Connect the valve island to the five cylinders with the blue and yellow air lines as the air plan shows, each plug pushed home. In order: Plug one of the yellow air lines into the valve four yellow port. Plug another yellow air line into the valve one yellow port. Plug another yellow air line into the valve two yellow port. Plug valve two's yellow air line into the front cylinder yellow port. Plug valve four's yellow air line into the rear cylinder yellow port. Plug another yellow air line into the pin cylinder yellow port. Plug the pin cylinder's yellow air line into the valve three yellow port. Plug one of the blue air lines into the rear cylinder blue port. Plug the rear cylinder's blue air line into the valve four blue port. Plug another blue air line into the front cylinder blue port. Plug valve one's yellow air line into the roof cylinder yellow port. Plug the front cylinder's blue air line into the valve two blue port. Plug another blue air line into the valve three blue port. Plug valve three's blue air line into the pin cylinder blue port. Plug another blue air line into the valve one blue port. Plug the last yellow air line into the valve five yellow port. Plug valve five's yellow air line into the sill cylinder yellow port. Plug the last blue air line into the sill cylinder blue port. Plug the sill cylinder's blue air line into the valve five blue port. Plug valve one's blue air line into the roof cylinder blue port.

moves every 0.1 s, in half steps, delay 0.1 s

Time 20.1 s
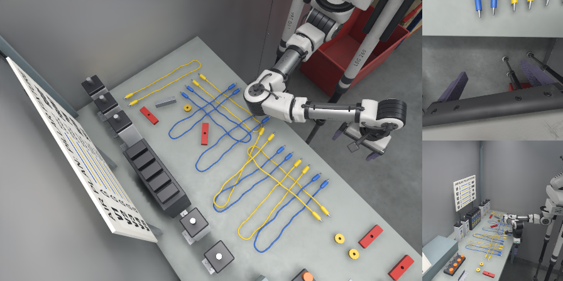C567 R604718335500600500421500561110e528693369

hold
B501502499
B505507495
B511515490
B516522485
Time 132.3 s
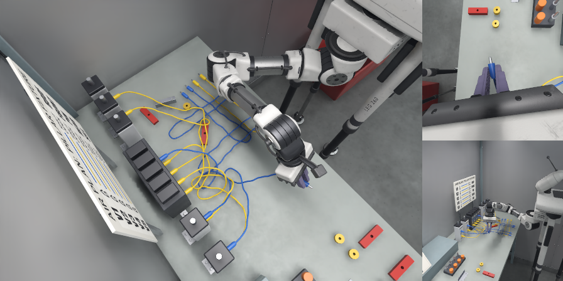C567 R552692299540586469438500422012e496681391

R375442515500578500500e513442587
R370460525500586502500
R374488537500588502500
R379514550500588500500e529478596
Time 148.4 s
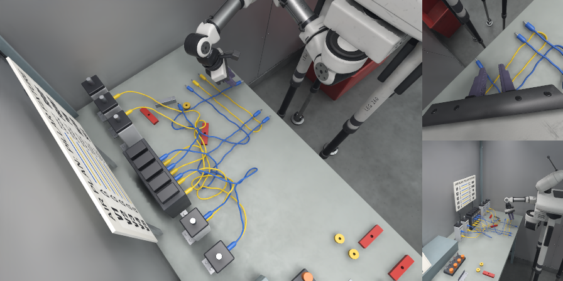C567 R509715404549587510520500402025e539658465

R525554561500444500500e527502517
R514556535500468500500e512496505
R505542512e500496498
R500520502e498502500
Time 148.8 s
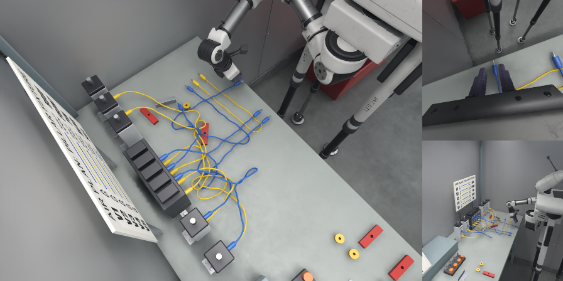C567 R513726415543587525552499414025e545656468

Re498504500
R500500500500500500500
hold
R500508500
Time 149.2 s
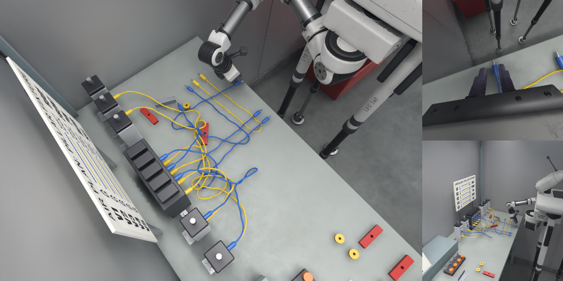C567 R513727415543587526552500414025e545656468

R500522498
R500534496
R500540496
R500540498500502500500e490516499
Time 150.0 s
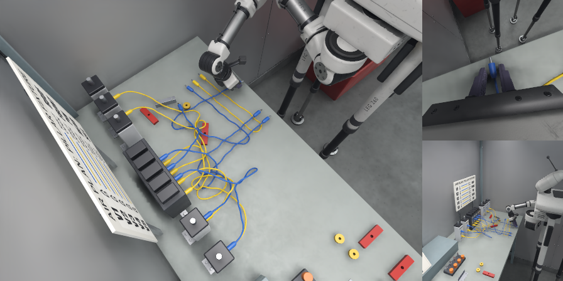C567 R513738415543586525551500414025e542662468

R500500500
hold
hold
R498484500
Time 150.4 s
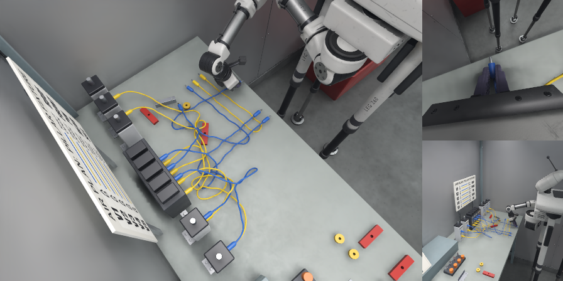C567 R513738415543586525551500414012e542663468

R498460498500502500500
R492426496500512502500e512460495
R484394493500524500500e517442491
R471374486500540500500e511436483
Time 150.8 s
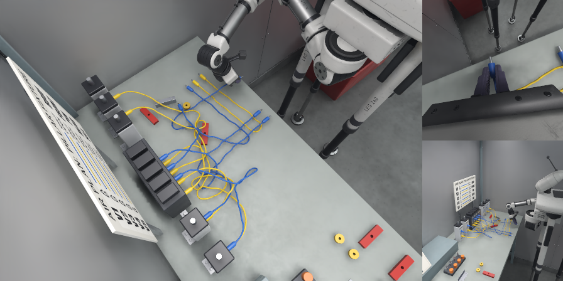C567 R512727414544587523547500411012e543659468

R457370476500554498500e501450480
R446374467500564498500e487470479
R436378463500572500500e477488481
R422388462500580500500e471492478
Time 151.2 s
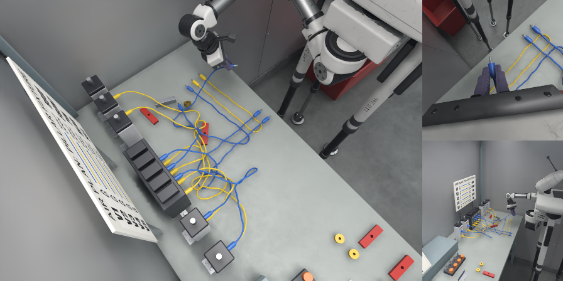C567 R503701409550587504509500400012e544648464

R410400463500588498500e463500476
R396418466500592498500e461496472
R385438474500594500500e465498474
R377458483500596500500e469506478
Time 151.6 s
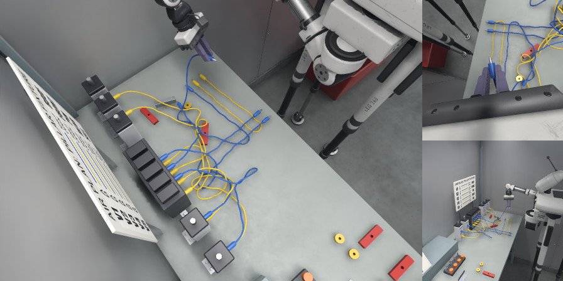C567 R484681401543587475449500414012e537647459

R370474493500596502500e469514482
R364490501500596502500e469518482
R361500507500596500500e471522482
R361512511500598500500e471522482
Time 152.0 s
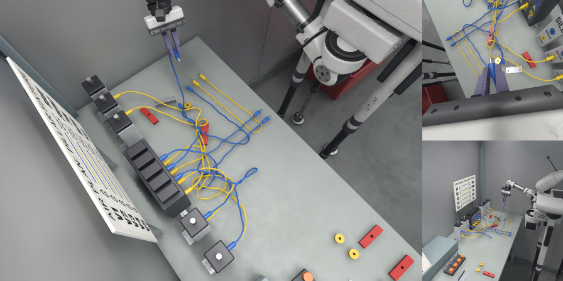C567 R457676400518587453406500465012e530649454

R363522513500598502500e477512485
R369538513500596502500e483504485
R377556515502596502500e487502487
R389582516502594502500e488506491
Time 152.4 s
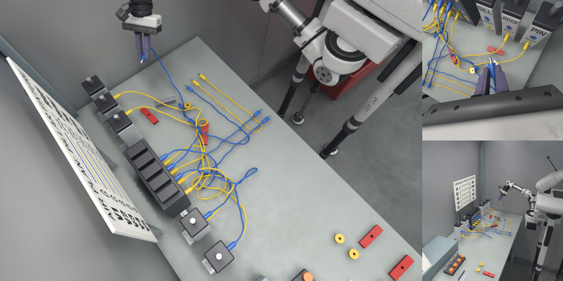C567 R430681402485586452405501532012e525651450

R403604519502590502500e490510493
R423608512500570502500e483516489
R442596493500536502500
R455576478
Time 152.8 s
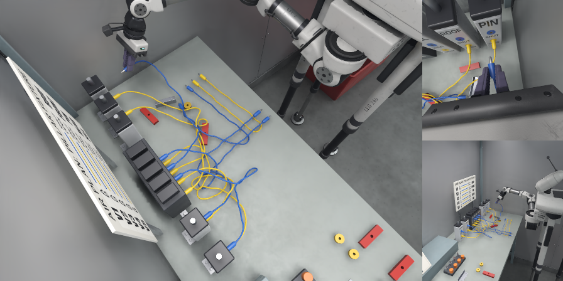C567 R411701404462587468436500577012e522654448

R463558472
R475536481
R488516491
R498504498500502500500
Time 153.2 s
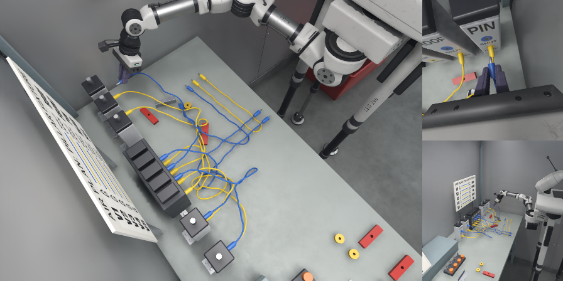C567 R405711400461587468437500578012e515660443

R500502500
hold
hold
hold
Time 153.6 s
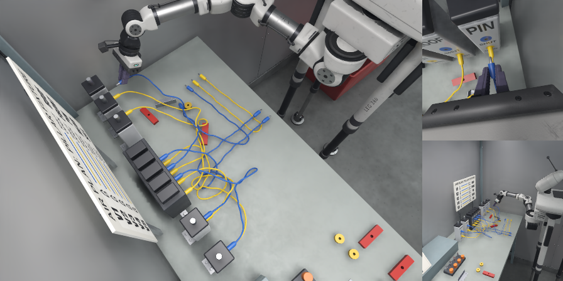C567 R405711400461587469438500578012e515661442

hold
hold
hold
R487498487
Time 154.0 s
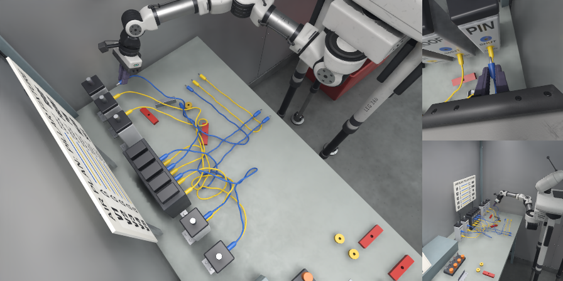C567 R405711400461587469438500578012e515661442

R471498476e476504465
R466500470500500502500e472508460
R467500474e476508463
R473498479e480510467
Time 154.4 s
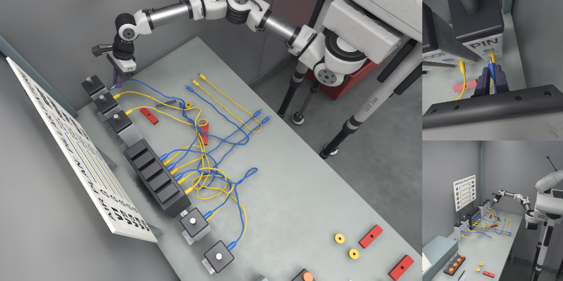C567 R399711395460586468438500578012e511662437

R477498483e480506467
R479500483e484506469
R477500483e484506467
R481500485
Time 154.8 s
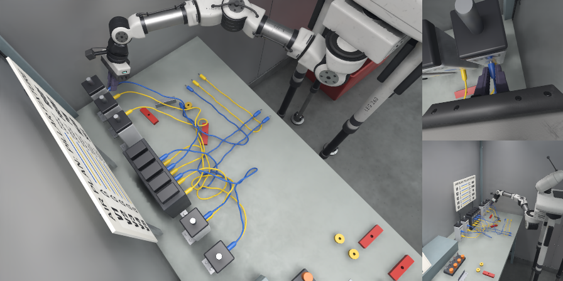C567 R396711392461587469438500578012e507663430

R485500489498502504500
R494500496
R502498500
R502498502
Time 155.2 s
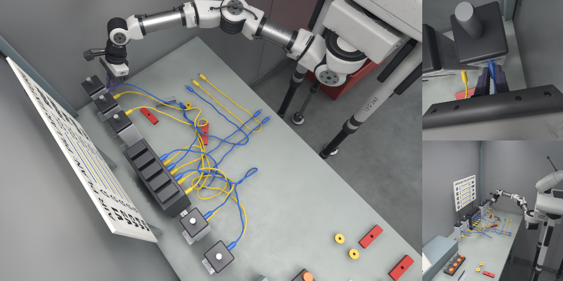C567 R395711391461587469438500578012e506664428

hold
hold
R502498500500500500514
hold
hold
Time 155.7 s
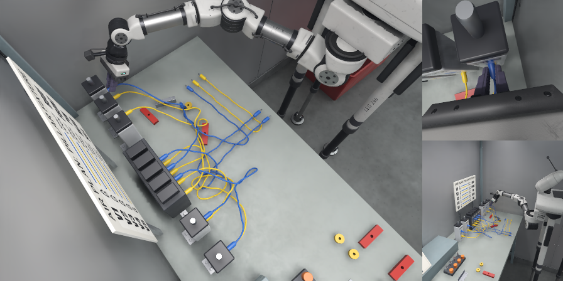C567 R395711391460586469438500579012e507664429

hold
hold
hold
R506488504
R515466513
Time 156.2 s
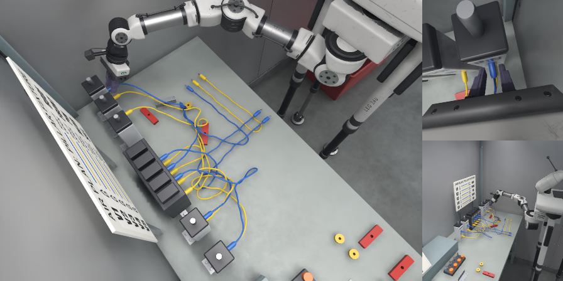C567 R395711391460586469438500579026e507663430

R535444520500492500500
R561434519500478500500
R588448507500458500500e551472565
R609478490500436500500e551492567
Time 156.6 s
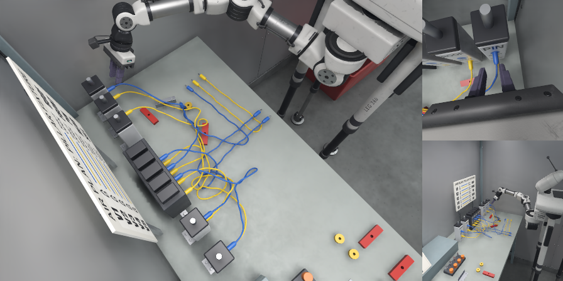C567 R404700395463586465431500572026e512658437

R621504478500420498500e541514558
R626518475500414498500e530528548
R628520475500412498500e526530539
R629522477498412498500e518530531
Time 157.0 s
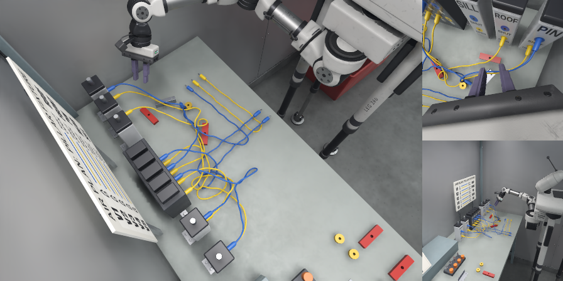C567 R429700391487586451403499525026e521659449

R629520477498410498500e513526523
R627520479500410498500e509526517
R627518483500412498500e505522512
R627522485500412498500e505518510
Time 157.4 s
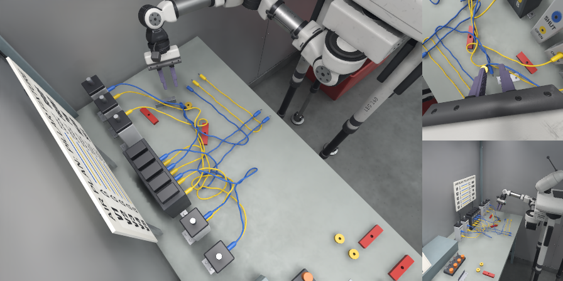C567 R456704387518586453407499463026e525664455

R627520485500412498500e506514508
R625520485500412498500e504516506
R623520487500412498500e502504502
R621520488500410498500e502476496
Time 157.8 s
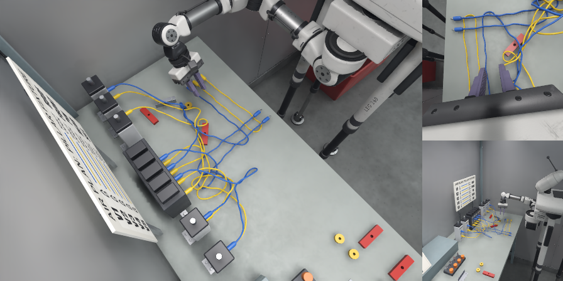C567 R482708384542587472446499416026e526668457

R621518490502412498500e505446490
R621518488500412500500e501460490
R619520488500412500500e497464486
R615522488500412498500e489466477
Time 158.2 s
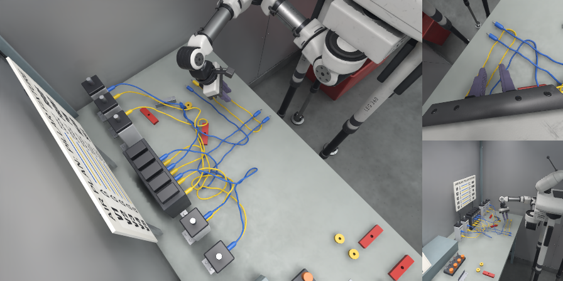C567 R507712383549587503506500400026e527661457

R609528488500416498500e479484473
R601542487500422498500e467510472
R577552490500440498500e465524474
R540556494500466498500e473526483
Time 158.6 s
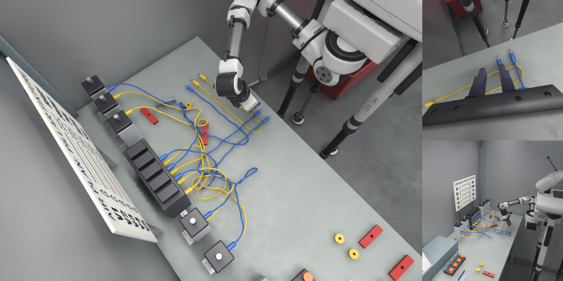C567 R528719381540587530560501420026e524658452

R514546497498486498500
R504522498
R502506498
hold
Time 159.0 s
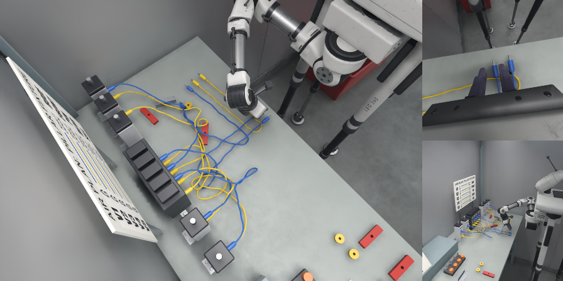C567 R531727380537586534568500426026e520662449

hold
R498516500
R498532498500502502500
R500540496
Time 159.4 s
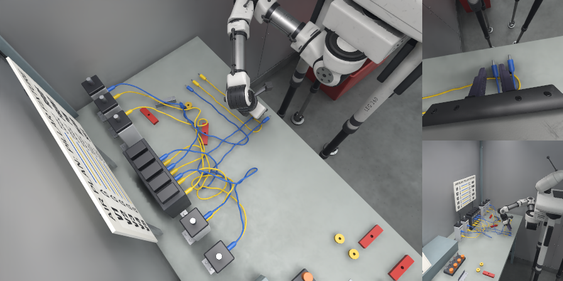C567 R531729380537587533567500426026e519663449

R500540498500502500500e492518496
R500536500e494516496
R498530500500500500474e494510494
R500518500e496510496
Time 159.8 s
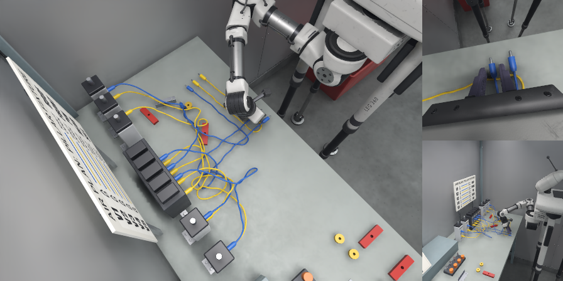C567 R531738380538586533567500425026e517668448

R500506500
hold
hold
hold
R500496500
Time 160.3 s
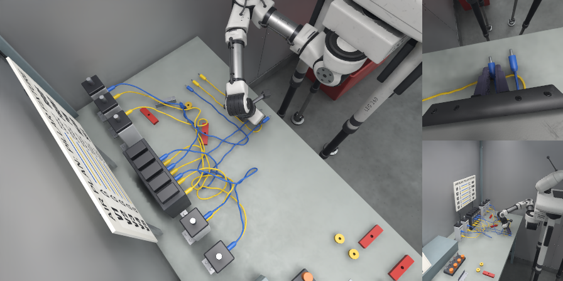C567 R531738380537587533567500425012e517669448

R500474500500504500500
R500448498500512500500
R497424490500536500500e525456515
R491408479500560500500e535446520
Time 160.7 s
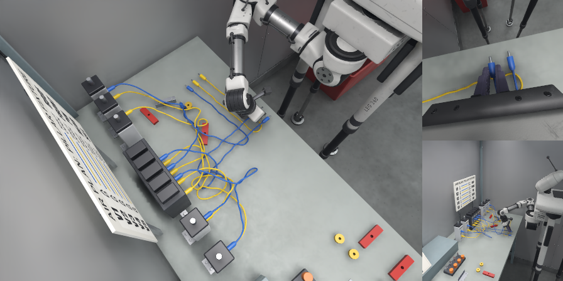C567 R531731379539587531562500421012e519666449

R474402459500576498500e529444512
R455402438500582498500e518446497
R440404419500584498500e501460484
R435404412500584500500e489488483
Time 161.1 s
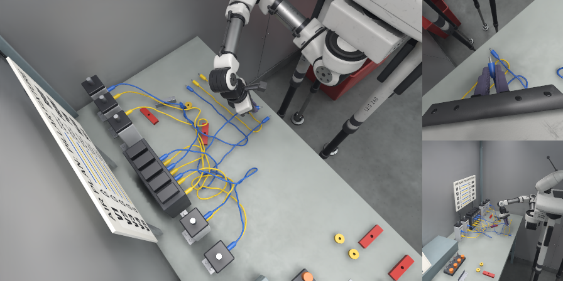C567 R525711369549587506512500401012e524655451

R433404410500586500500e481506483
R433410410498588500500e479514483
R434422414498590500500e481512483
R438436417498592500500e483512485
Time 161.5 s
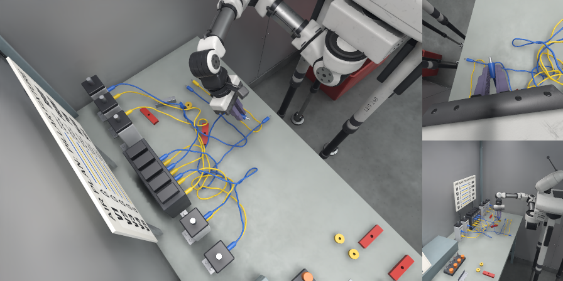C567 R511692351544587477453500412012e521654447

R444458423498594500500e493498490
R452478429500592500500e498492494
R461500438500592500500e510476499
R467520442498592500500e510476499
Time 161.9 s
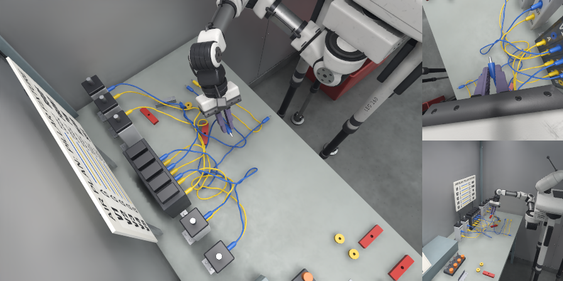C567 R500684335521587455409501459012e519653445

R473534450498592502500e502484494
R476542453500592502500e485500481
R476546455500590502500e472502464
R472548454500588500500e459506446
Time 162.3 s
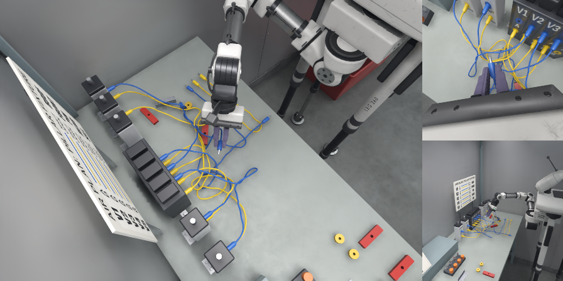C567 R495691325489587452403500523012e519650443

R463550452498582500500e450514429
R455554450500574502500e451506413
R451556449500554502500e460500416
R450556453500532502500e468506430
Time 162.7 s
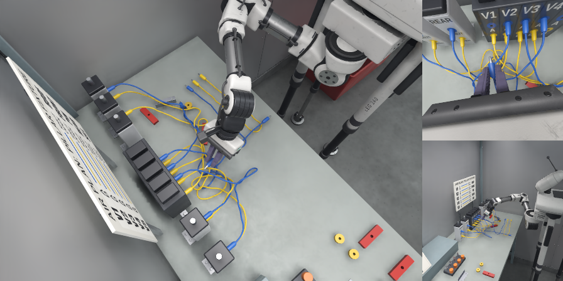C567 R487702315465587465430500571012e510652429

R456550464500514502500e475516451
R465540474500506500500
R481522487
R492508496
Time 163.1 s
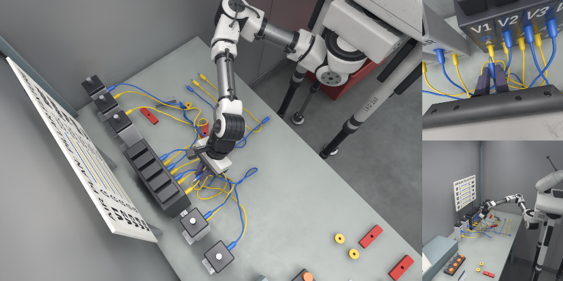C567 R478711308461587469438500578012e504654417

hold
hold
R487502489
R471502478
R465500472
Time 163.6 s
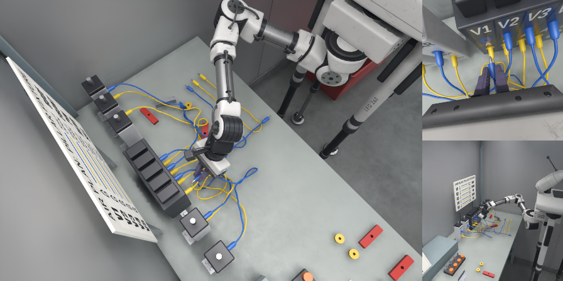C567 R477711307461587469438500578012e504655416

R469500474
R473500479e495500476
R477500483
R477498483
